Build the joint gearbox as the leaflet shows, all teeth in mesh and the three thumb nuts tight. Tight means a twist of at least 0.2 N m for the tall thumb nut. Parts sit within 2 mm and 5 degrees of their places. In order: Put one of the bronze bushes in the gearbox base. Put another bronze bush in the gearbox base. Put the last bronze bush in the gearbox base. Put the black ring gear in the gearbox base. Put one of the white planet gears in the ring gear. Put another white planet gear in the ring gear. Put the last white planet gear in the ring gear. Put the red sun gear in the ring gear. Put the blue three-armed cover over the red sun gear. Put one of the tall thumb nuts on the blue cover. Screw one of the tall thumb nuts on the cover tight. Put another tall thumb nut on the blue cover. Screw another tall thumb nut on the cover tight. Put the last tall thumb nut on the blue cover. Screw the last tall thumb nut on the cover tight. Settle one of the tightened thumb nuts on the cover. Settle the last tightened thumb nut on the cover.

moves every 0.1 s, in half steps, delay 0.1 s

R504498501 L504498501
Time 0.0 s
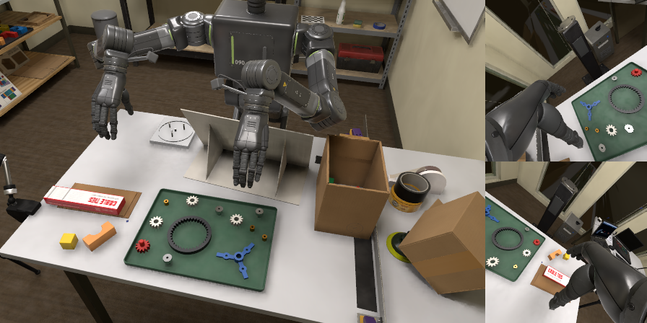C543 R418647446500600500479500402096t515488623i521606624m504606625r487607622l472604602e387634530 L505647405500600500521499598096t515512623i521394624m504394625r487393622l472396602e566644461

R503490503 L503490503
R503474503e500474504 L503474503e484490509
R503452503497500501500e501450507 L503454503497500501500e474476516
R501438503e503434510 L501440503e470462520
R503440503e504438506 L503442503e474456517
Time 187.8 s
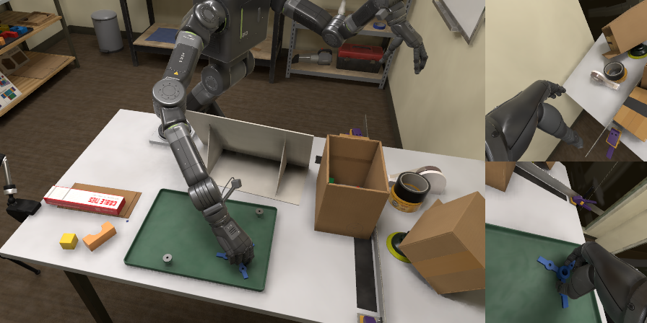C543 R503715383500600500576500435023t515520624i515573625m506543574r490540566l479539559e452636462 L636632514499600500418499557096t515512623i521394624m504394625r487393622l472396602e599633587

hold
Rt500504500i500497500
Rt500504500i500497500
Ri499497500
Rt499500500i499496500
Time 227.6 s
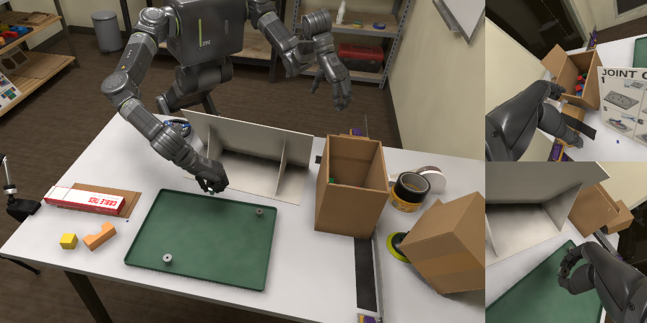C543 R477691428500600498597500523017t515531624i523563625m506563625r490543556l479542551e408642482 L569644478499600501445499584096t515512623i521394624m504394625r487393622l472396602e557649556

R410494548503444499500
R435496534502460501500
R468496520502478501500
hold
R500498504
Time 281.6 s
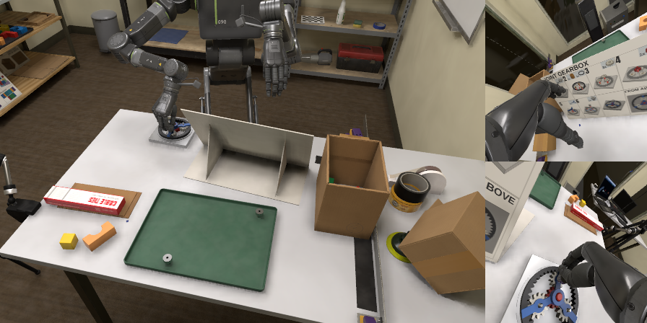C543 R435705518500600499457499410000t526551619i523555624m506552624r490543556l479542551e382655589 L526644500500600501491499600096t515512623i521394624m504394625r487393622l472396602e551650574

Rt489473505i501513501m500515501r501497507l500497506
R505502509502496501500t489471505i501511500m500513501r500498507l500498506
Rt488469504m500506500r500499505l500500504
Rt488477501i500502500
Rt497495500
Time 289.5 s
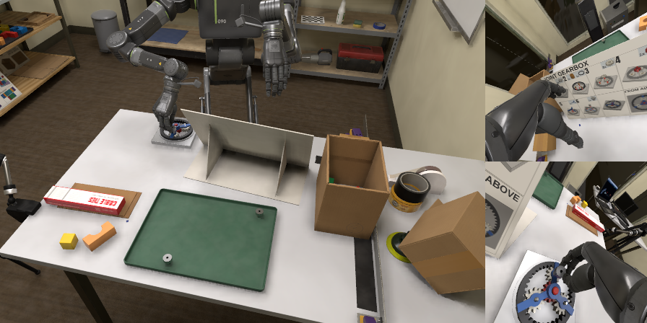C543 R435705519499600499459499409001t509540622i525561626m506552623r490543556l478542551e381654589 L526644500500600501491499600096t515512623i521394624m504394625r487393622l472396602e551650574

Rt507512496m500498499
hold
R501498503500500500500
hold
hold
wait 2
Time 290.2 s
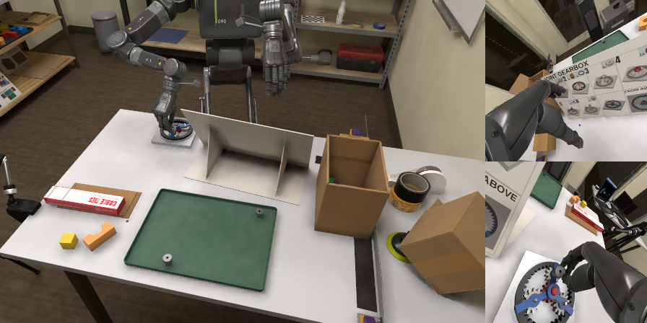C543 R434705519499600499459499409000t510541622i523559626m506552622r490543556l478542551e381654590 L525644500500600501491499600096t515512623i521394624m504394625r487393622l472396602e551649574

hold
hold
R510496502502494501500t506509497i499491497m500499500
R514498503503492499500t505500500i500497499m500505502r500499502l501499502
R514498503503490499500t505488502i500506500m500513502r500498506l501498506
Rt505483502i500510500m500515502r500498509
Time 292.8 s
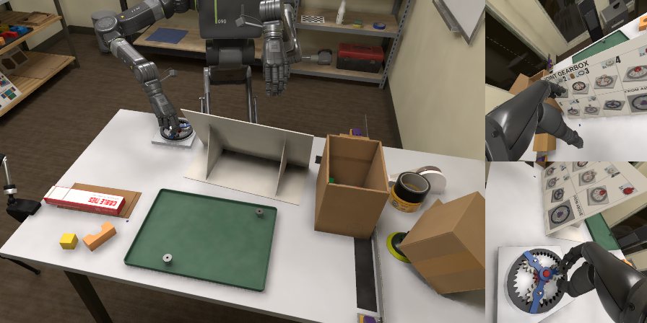C543 R435705519500600499563500422029t515525624i524570626m507569625r490541566l479539560e370642596 L526644500500600501491499600096t515512623i521394624m504394625r487393622l472396602e551650574

R501498503500506500500t500505500i500498500
R501498503500516500500t500505500m500495500
R501496503500528500500t501504499i500496499m500499499l500500499
R501496503500534500500t501515495i499490497m499494497r500500498l500500498
R501498503500536500500t503524490i498485496m499489495r500500497l500500497
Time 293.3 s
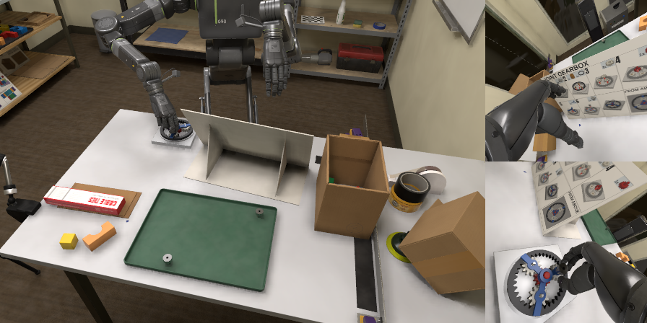C543 R435705519500600500551500414016t516535623i524569625m506563624r490541566l479539559e370643597 L526644500500600501491499600096t515512623i521394624m504394625r487393622l472396602e551650574

R501498503500528500500t503525488i497483495m499487494r500500497
R502496501i497482494m500491496r500500497l501500497
Rt504520492i497482495m500495499r500500497
Rt505521491i497481494m500495498r500500497l501501498
Rt505520492i497482495m500496499r500500497l500500498
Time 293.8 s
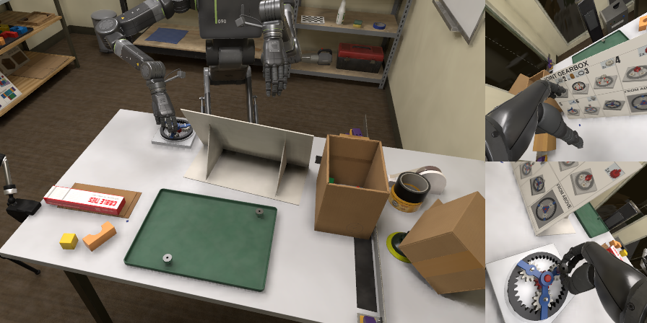C543 R435705519500600500540500408010t514537622i525568625m506557623r490541561l480539555e371644597 L525644500500600501491499600096t515512623i521394624m504394625r487393622l472396602e551650574

R502496501500502500500t506524489i497481494m500494497l500500498
R502496501500508500500t506528486i496479493m500492496r500501497l500500498
R502496501500520500500l500501498
R502496501499542502500t507530485i495477492m500491496
R506496502500562500500t507526488i497478493m500496499r499501499l500501499
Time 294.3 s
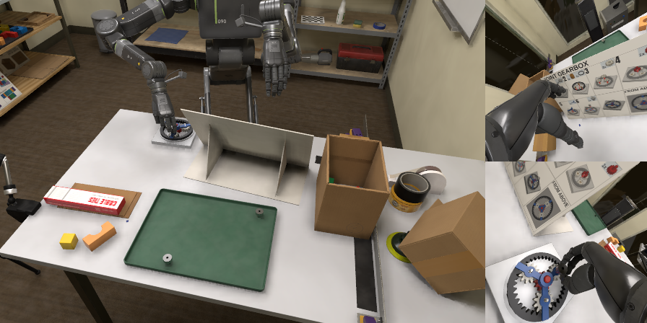C543 R435705519500600500528500404005t514539622i523568625m506550619r491541557l479540552e371645596 L525644500500600501491499600096t515512623i521394624m504394625r487393622l472396602e551649574

R506496500500574500500t507527487i497477493m499496499l500501499
R506496500500576500500
R506496500499576502500t509524488i497480493m500498498r500501499e543528463
R513498505500566500500t504515493i499489496m500496498l500501500
R513498505500542500500t502506498i500494498m501497500
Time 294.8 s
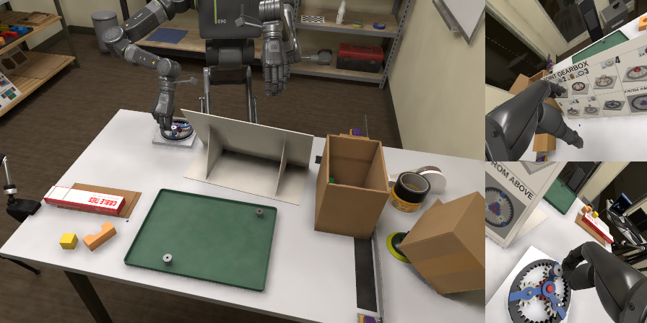C543 R434705519499600500469500405000t516553617i522555622m505550620r490543556l479542551e379652590 L525644500500600501491499600096t515512623i521394624m504394625r487393622l472396602e551650574

Rt501503500i499496499m500498501
R509498504t501498502i500497500m500500502
Rt500494504i500499501m500501502
R501498503500500500500t500490505i501501501m501503502
R501498503i501500500
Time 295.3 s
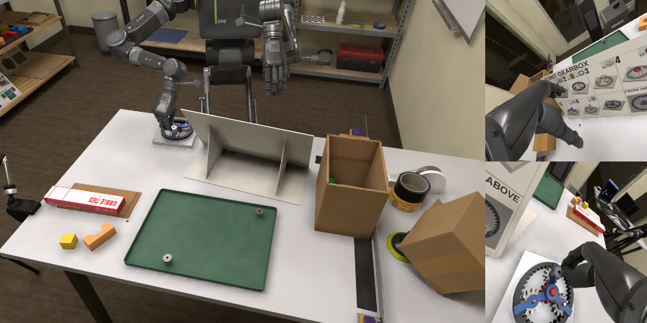C543 R435704518499600499461499408000t516555617i523555624m506549622r490543556l478542551e381652589 L525644500500600501491499600096t515512623i521394624m504394625r487393622l472396602e551650574

Rt500492504i500499500m500502501
Rt499491503m500503501
hold
R501498503500500500500
hold
hold
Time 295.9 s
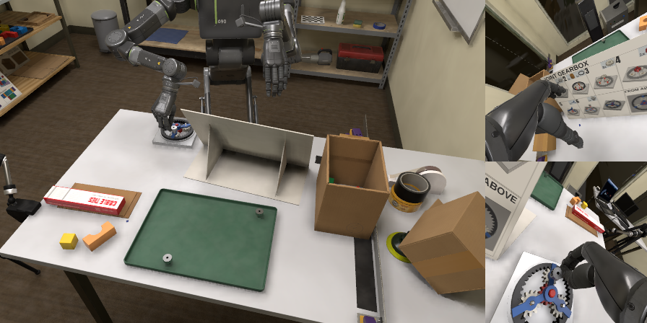C543 R434704518499600499460499408000t516551619i523554624m506551623r490543556l478542551e381652589 L526644500500600501491499600096t515512623i521394624m504394625r487393622l472396602e551650574

hold
R501498503500500500500
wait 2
R503498503t500496502
hold
R507500505500498500500t500494503i500501500m500503501r500500501l500499500
R513502510502494501500t499486504i501506501m500509502r500499504l500498503
R515504510503492499500t499478505i501512501m500515502r500497507l500499504
R515504510503492499500t499474505i501513501m500514501r500499506l501497506
Rt501469506r500499506l501498506
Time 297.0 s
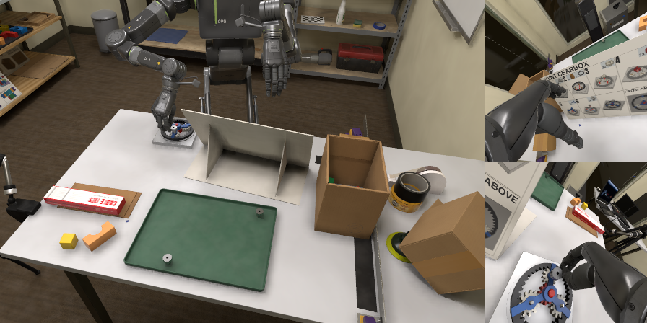C543 R434704518499600499462499407000t514549618i524563625m506564625r490541561l479540554e380652589 L525644500500600501491499600096t515512623i521394624m504394625r487393622l472396602e551650574

Rt502467506l500499504
Rt505469505
Rt502492501
Rt500499501
R501500503502498501500t500503500i500499500
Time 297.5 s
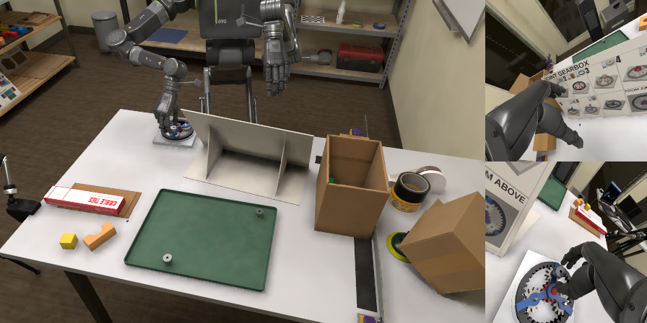C543 R436705519500600500464500407035t516519624i524569625m506569625r490540566l479539559e381653589 L526644500500600501491499600096t515512623i521394624m504394625r487393622l472396602e551650574

R499500504500486500500t500507499i499497499m500499500
R499500502500468500500t500513498i499494499m500496499r500500497l501501498
R499500502500442500500t500517496i499493498m500493498l501501497
R499500502500422500500r500500497
R499498502500410500500t499493501i501505501m500504501r500500502l500500502
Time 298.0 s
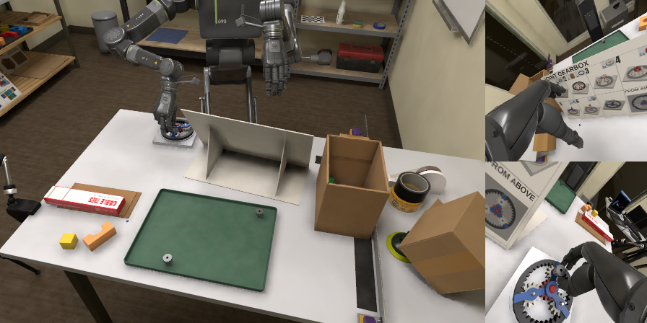C543 R436705519499600501489501401016t516533622i523564624m506564623r490540563l479540557e375649593 L526644500500600501491499600096t515512623i521394624m504394625r487393622l472396602e551650574

R501496503498408499500t500489502r500500502l500500502
R505496504498410499500i501504501r500500502e478464511
R503496503499416497500t500497501r500500501l500499501e487462499
R502496501501438498500i500499500r500500501
Ri499497500
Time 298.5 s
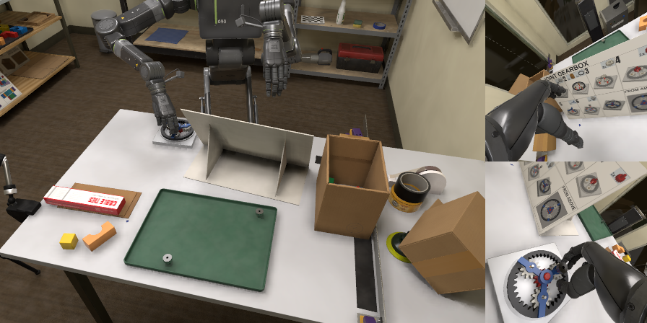C543 R436705519499600500557500418032t515524624i524572626m506569625r490540565l479539559e371641596 L526644500500600501491499600096t515512623i521394624m504394625r487393622l472396602e551649574

Rt500501500i499496500
hold
Ri500495499
Rt500504500i500496499m500497501
R499496504498504499500t500505500m500496501
R499496504498510499500m500495500
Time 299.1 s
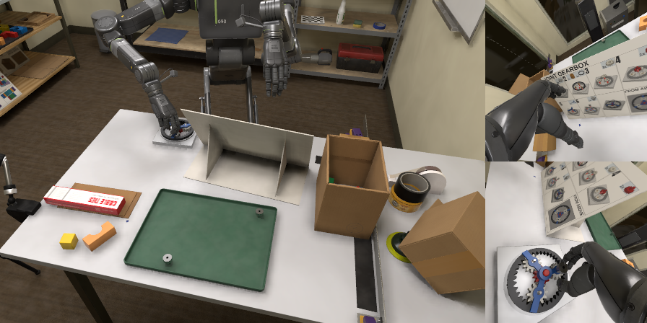C543 R436705519500600500562500422026t515528624i524572626m506566626r490540566l479539560e371641596 L526644500500600501491499600096t515512623i521394624m504394625r487393622l472396602e551650574

R501496503499522502500t500504500i500497499m500495500
R501496503499532502500t500505499i499493499m500498499
R502496501500536500500t501516495i498487497m500494497r500500498l501501498
R499496502500534500500t503525489i497482495m500489494r500500497l501500497
R499498502500522500500t503522490r500500497l501500497
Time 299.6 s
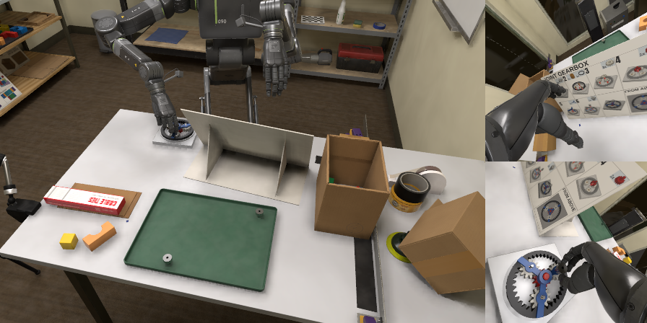C543 R435705519500600500543500410009t515539622i524569625m506557622r490540564l479539558e371643596 L526644500500600501491499600096t515512623i521394624m504394625r487393622l472396602e551650574

Rt503517493i498483496m500494498r500500497l500500497
Rt504509497i499484496m500499501r500500497
Rr500500497l500501498
R505496504t504510497i498484496m500498500r500500497l501501498
R505496504500502500500t505519492i497479494m499494498l500501498
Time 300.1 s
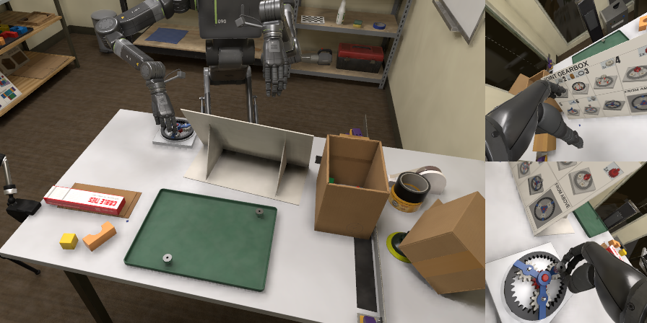C543 R435705518500600499539500408003t514542621i525568626m506553621r490540560l479540554e371643596 L526644500500600501491499600096t515512623i521394624m504394625r487393622l472396602e551650574

R507496505500510500500r500501498l500501498
R506498507500528500500i496479493m500494498r500501498
R508498507502552501500t506516494i496480494m500495498l500501498
R506498507502568501500t507513495i497483495m500496499r500501499
R510498506500574500500t503511496i499487496m500497499
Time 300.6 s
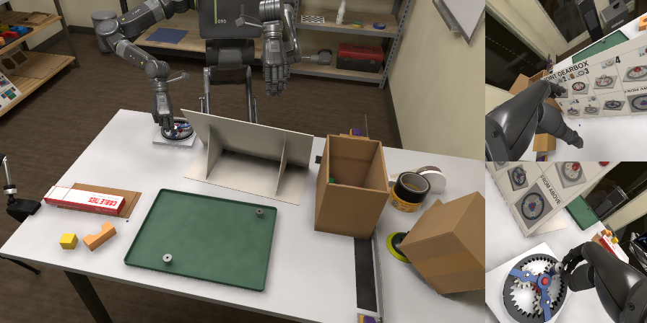C543 R434705518499600500510500400000t514544621i524562625m505552622r490541557l478541551e373646595 L525644500500600501491499600096t515512623i521394624m504394625r487393622l472396602e551650574

R510498506500574500500t503508497i499490497r499501499
R511498504500576500500t503505499i499492498m500499500r499501499e545528462
R511498504500556500500t503502500i499495499m500500501r500501499
R512498503500530500500t503500501m500500501
Rt503498501i500498500m500500501r500501500l500500501
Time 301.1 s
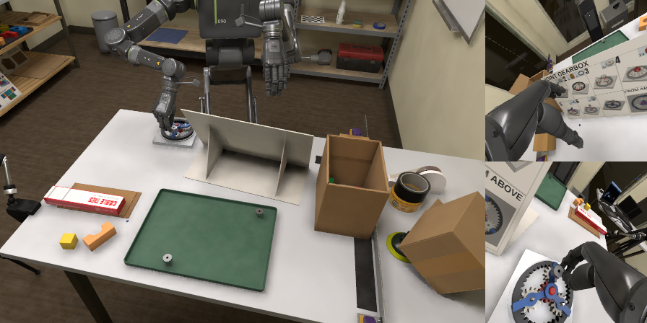C543 R434705519499600500461499408000t512544622i524558625m506554624r490542556l478542551e380651589 L525644500500600501491499600096t515512623i521394624m504394625r487393622l472396602e551649574

Rt503497501i500499500r500500502l500500502
Rt503497501r500499503l501499503
R502498501500500500500m501500500r500499504l501499503
Rr500499503l501499503
Rr500499502
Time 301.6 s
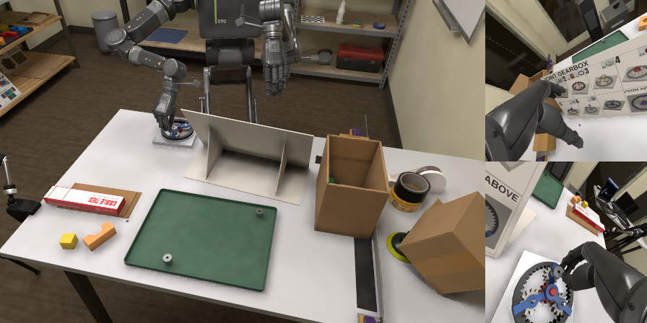C543 R434705519499600500460499408000t512542622i524558625m506554625r490541560l479540555e381651589 L526644500500600501491499600096t515512623i521394624m504394625r487393622l472396602e551650574

Rt503497501m500503500
Rr500500501
R501498503500500500500t503497501
Rl500500501
hold
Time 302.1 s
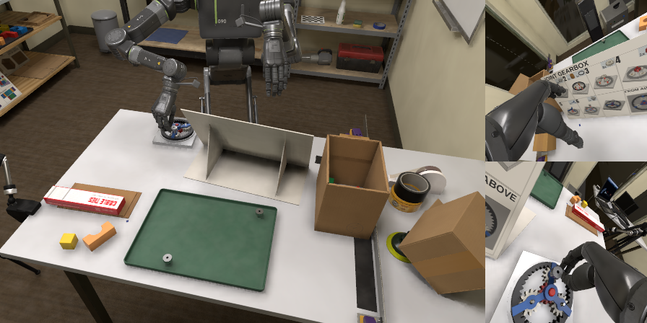C543 R434705519500600500460499409002t513540623i524557625m506557625r490541562l479540556e380651589 L526644500500600501491499600096t515512623i521394624m504394625r487393622l472396602e551649574

hold
R501498503
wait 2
R502496501
hold
R506496502t502498501i500501500r500500501
R514498503500494500500t501493501i500505500m500505500r500500502l500499501
R516498504500492500500t501487501i500510501m500510501r500499503l500499503
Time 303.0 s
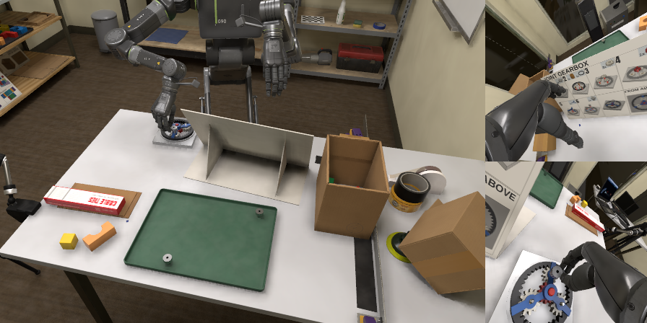C543 R434705519499600500461500408006t513538624i524559625m506558625r490541563l479540557e380651589 L525644500500600501491499600096t515512623i521394624m504394625r487393622l472396602e551649574

R514498503500492500500t502486501i500510501m500511501r500499503
R508498501t503490500
Ri500503500
Rt501498500
hold
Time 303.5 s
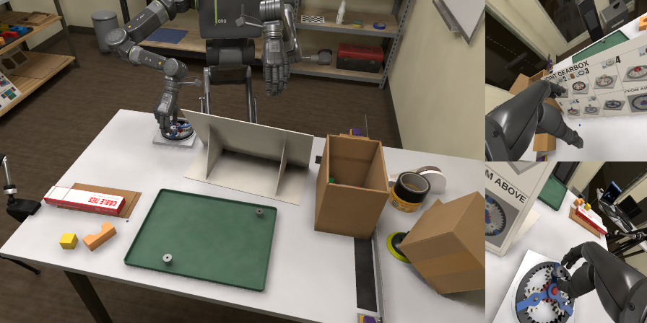C543 R436705519500600500464500407031t515524624i524569626m506569626r490540566l479539559e381651589 L526644500500600501491499600096t515512623i521394624m504394625r487393622l472396602e551649574

Rt500501500
R501498503500498500500t499500500m500501499
R501494503500484500500
R501488503500468500500m500501500
R499482502500454500500
R499478502500446500500
R502480501500440500500
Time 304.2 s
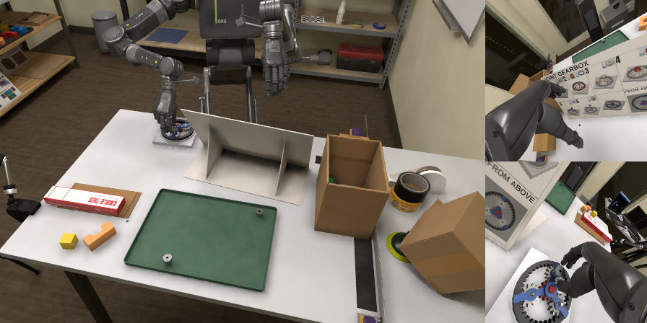C543 R436703519499600500485500401031t515524624i524569626m506570625r490540566l479539559e376648592 L526644500500600501491499600096t515512623i521394624m504394625r487393622l472396602e551649574

R502482501500436500500
R502484501498434499500
R502484501498434499500
R504488501498434499500e486472507
R504490501500434500500
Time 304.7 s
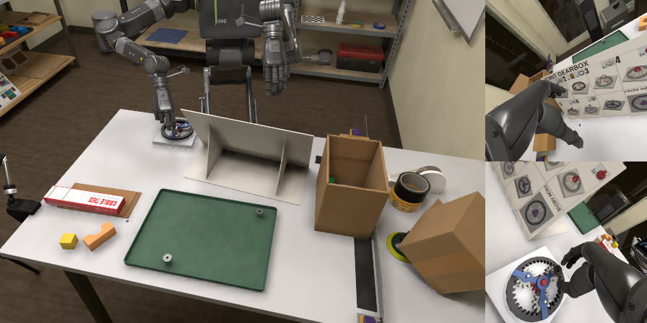C543 R436700519499600500537500407031t515524624i524569626m506570625r490540566l479539559e371642596 L526644500500600501491499600096t515512623i521394624m504394625r487393622l472396602e551649574

R502490501500438500500
R504492501500440500500
R506494502500440500500
R506494502500440500500
R506494502500440500500
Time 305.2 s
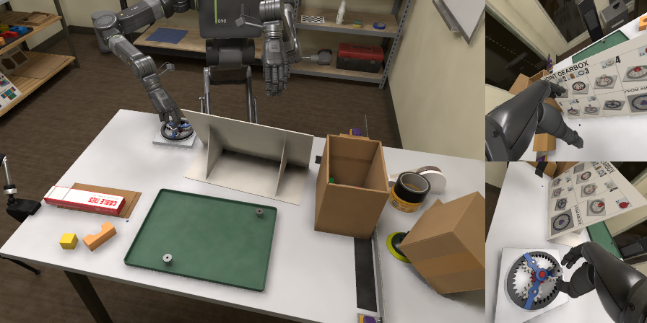C543 R437698518500600500577500437031t515524624i524569626m506570625r490540566l479539559e372640594 L526644500500600501491499600096t515512623i521394624m504394625r487393622l472396602e551649574

R504496501500442500500
R506498502500442500500
R504498501500444500500
R504498501500444500500
R504498501500446500500
